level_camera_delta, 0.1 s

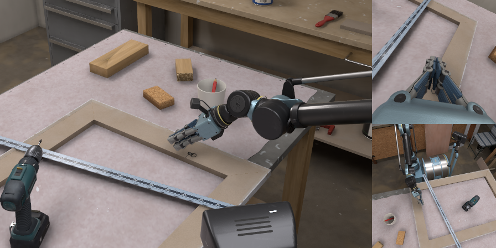R -11 968 1361, -73 65 21, 27 0 96, 2. Camera 1044, 1 55 83, 100 -1 0

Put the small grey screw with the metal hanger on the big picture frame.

R522506503499501499498
